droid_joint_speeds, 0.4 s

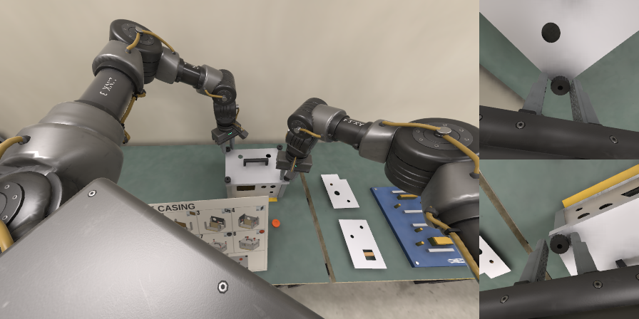R joints 88 -14 -110 60 -72 8 146, 533 65 156, 0 0 -100, -34 94 0, 32. L joints 99 36 -128 91 -57 7 -148, 546 339 156, 0 0 -100, -92 38 0, 32. Torso joints 894. Base. Camera 116 38 733, 54 31 -78, 49 -87 0

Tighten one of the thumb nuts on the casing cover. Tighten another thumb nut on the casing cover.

[0.23, -0.07, -0.47, 0.17, 0.43, 0.36, -1.84, 0.71, -0.18, 0.09, 0.37, -0.05, -0.27, -0.12, 2.04, 0.71, -0.002, 0.000, 0.000, 0.000]
